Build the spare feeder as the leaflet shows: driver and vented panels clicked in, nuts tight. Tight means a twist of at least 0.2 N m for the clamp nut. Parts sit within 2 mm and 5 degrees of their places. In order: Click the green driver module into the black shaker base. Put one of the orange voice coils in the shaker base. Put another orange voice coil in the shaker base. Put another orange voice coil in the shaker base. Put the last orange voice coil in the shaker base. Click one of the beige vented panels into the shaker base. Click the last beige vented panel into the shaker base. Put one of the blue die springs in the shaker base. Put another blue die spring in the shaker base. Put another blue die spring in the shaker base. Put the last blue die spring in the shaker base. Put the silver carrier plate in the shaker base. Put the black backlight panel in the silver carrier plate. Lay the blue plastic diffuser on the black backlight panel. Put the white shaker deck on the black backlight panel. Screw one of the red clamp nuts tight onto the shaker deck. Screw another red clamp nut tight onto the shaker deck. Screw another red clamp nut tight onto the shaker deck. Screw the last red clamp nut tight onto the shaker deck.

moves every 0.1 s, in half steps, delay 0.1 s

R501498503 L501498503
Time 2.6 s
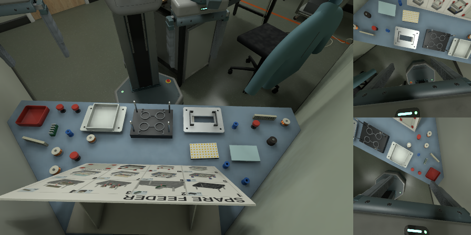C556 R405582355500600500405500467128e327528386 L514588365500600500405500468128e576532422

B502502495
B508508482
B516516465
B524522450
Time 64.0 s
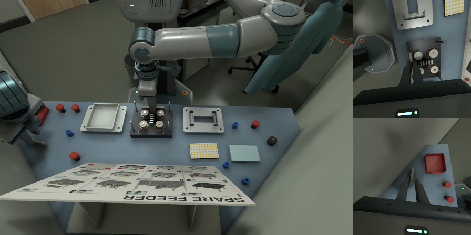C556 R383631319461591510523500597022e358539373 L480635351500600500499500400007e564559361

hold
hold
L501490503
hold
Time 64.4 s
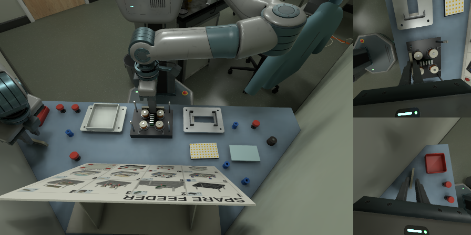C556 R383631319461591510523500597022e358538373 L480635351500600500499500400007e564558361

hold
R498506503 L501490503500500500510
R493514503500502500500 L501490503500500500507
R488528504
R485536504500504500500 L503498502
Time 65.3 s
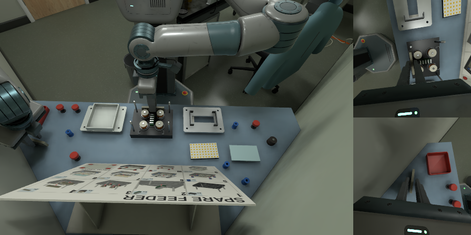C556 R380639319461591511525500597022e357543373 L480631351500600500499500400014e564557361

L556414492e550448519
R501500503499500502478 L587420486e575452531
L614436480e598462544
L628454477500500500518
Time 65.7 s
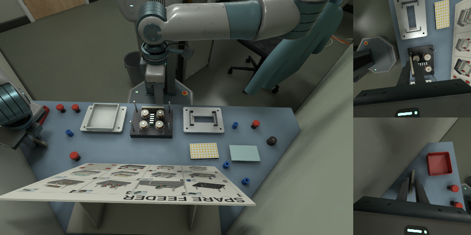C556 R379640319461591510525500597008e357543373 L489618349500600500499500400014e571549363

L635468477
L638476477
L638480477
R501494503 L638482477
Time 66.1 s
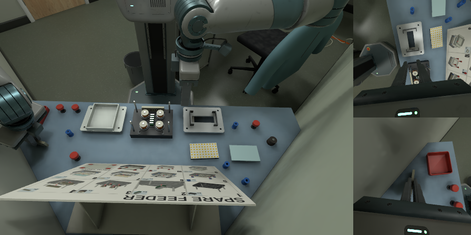C556 R380640319460591510525500597007e357543373 L511613345499600500499500400032e589546373

R501482503 L638482477e586498569
R506466502 L638482477e577498568
R525444502500498500500 L638482477e573496570
R552428506 L638482477
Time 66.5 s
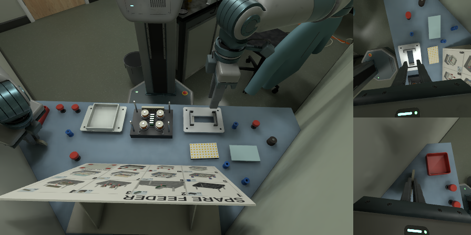C556 R380637319460591510525500597007e357542374 L533610341499600500499500400032e605546385

R585426509500496500500 L641486476
R610432511500494500500 L638492477
R628446513500492500500e578468466 L628506477
R636456512500490500500e589470463 L610518482
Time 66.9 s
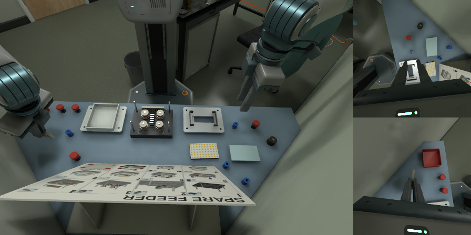C556 R394626321460591509523501597007e362536372 L556608337499600500499500400032e616547396

R641462512501490498500 L578528487
R643466513501490498500 L546530492
R643468513501490498500 L521524497
R641468515500488500500 L506514502
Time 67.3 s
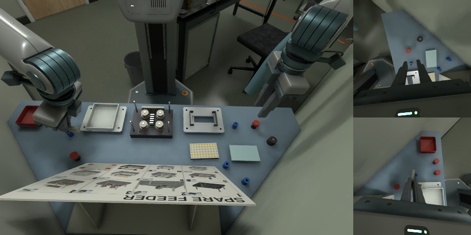C556 R417620322460591507517500599007e376532366 L569613335499600500499500400032e620549403

R641468515500488500500 L501506503
R643466513500488500500
R643468513500488500500
R643468513500488500500e625490489
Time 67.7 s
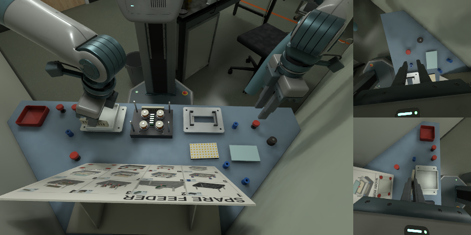C556 R440614324459591504511500599007e394530362 L569614335500600500499500400032e621550403

R643474513500490500500
R643484513498490499500
R635512513499490497500
R624542513499492497500
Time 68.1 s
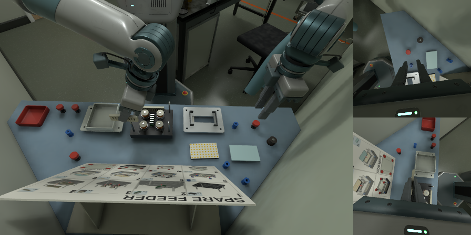C556 R464611326459591502505500600007e414529361 L569614335500600500499500400032e621550403

R590574509498494499500
R555592508
R526586505
R508566503
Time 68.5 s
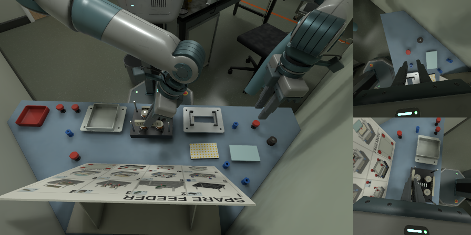C556 R478623327459591501502500600007e430537360 L569614335500600500499500400032e621550403

R501540503
R498522503
hold
hold
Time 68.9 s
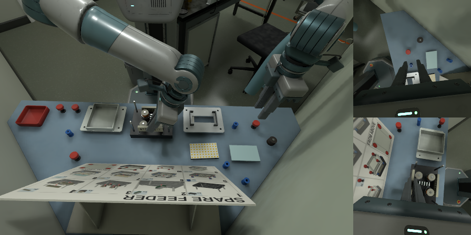C556 R479630327459591500501500600007e432542360 L569614335500600500499500400032e621550403

hold
R499498502
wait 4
R496498502 L494498501
hold
hold
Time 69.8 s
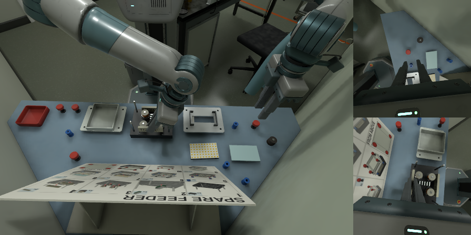C556 R479630327459591500501500600007e432543360 L569614335500600500499500400032e621550403

L496496502
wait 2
R499500502
R500504500
R500508500
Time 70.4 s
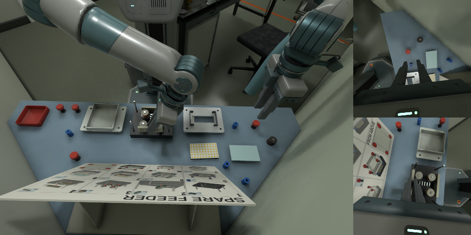C556 R479630327459591500501500600007e431543360 L569614335500600500499500400032e620550403

R499512502
R499512502500498500500
R498514503
R498516503
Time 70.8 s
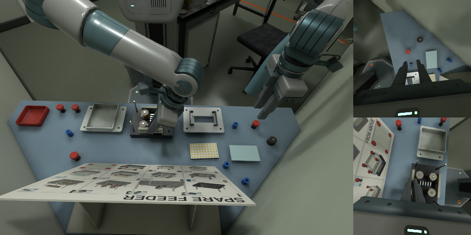C556 R479632327459591500501500600007e432544360 L569614335500600500499500400032e620550403

R499518502
R499522502
R499526502
R499528502
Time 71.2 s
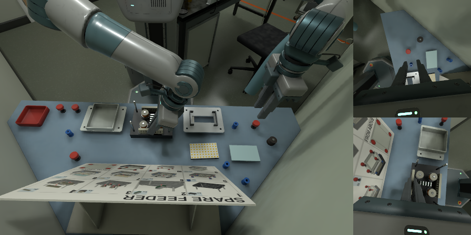C556 R479633327459591500501500600007e433545360 L569614335500600500499500400032e620550403

hold
hold
hold
hold
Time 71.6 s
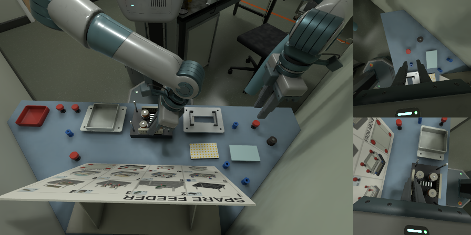C556 R479634327458591500501501600007e434546360 L569614335500600500499500400032e620550402

R499524502501500496500
R499514502
R498500503
R498492503
hold
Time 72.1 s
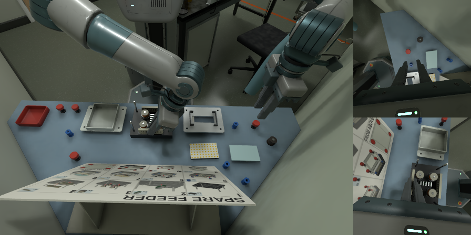C556 R479634327458591500501500600007e433546360 L569614335500600500499500400032e620550402

hold
R499490502
hold
hold
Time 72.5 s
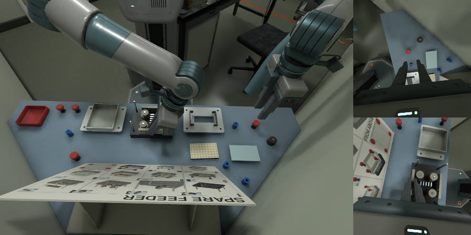C556 R479634327459591500501500600007e432545360 L569614335500600500499500400032e621550403

R499490502499500497510
R499490502499500497507
hold
R499500504500500500500
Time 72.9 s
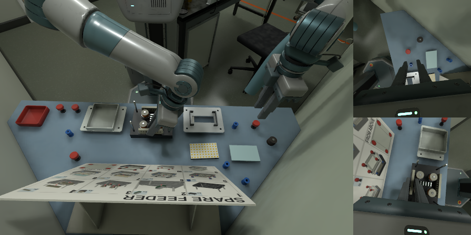C556 R479632327459591500501500600014e432544360 L569614335500600500499500400032e621550403

hold
hold
hold
R503486502
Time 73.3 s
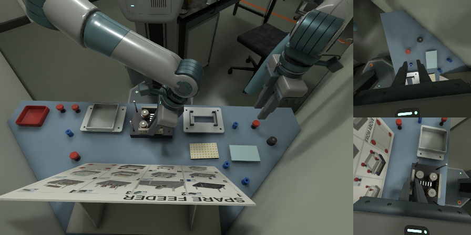C556 R479633327459591500501500600014e432544360 L569614335500600500499500400032e620550403

R508468503 L497498501
R498442503501500498500 L491500492
R477424506501500496500 L481504478
R438422507499500490500 L462508456
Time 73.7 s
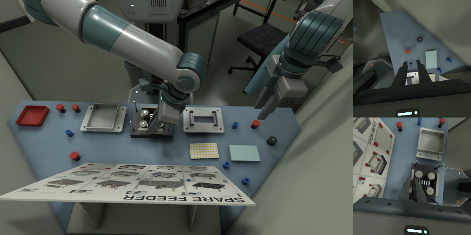C556 R480627327459591500501500600014e432542360 L568615334500600500499500400032e620550402

R400434510500500486500e374440498 L445514435
R372450511501500481500 L428518413
R362462512500502478518 L420524401
R359470514500502478500 L415530393
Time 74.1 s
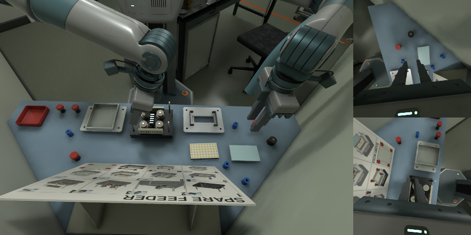C556 R464617328467594500500501600014e414532360 L560617323500600500499500400032e613550393

R359474514501502477500 L417534394
R360474515501500477500 L423542403e395520416
R359474514501500477500 L433550420e407522431
R359474514501500477500 L455550446
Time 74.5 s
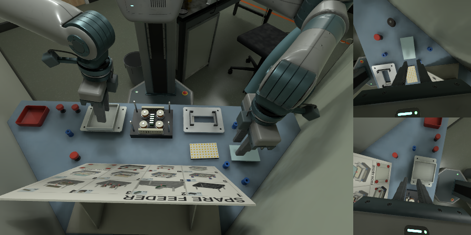C556 R442613330480598499501501600032e383529365 L547623306500600501499501400032e597553378

R359476514501500477500 L473546468
R359478514500500478500e351516583 L490532486
R359482514500500478500e365518588 L496518495
R367496512501500484500
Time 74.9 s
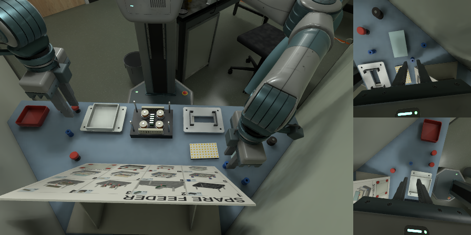C556 R419609331493600500501501600032e356530377 L542630300500600500499500400032e589556372

R380510511501500488500
R412524509
R445530507
R475526505
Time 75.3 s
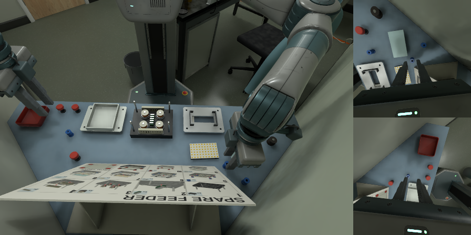C556 R400611333500600500501500600032e339534389 L542631300500600500499500400032e589557372

R491516503500500500500
hold
hold
hold
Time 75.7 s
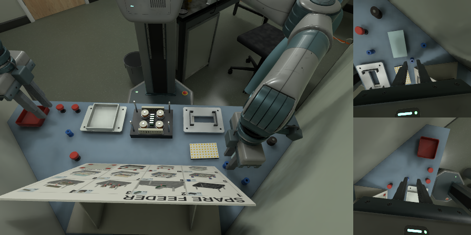C556 R398614333500600500500500600032e336536391 L542631300500600500499500400032e589557372

hold
hold
R502498501
R503498502 L503498502
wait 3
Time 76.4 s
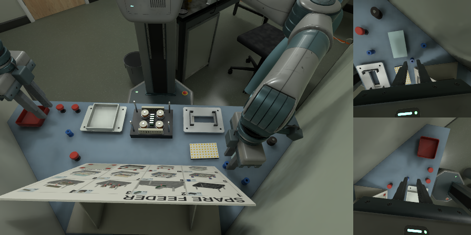C556 R399614333500600500500500600032e336536391 L543631300500600500499500400032e589557372

hold
L499508502
L499518502
L499532502
L499542502
